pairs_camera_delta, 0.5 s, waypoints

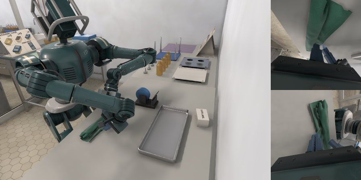R -135 174 811, -49 50 72, -67 -74 5, 2. L -156 121 868, -23 97 -10, 89 17 -42, 0. Base. Camera 1440, -5 -88 -48

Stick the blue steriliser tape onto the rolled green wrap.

R: position x=-8 y=-13 z=-3 rotation rx=-2.8 ry=+3.1 rz=-4.3 grip=+2 | L: position x=+0 y=+0 z=+0 grip=+2 | base forward=+0 left=+0 turn_left=+0.0
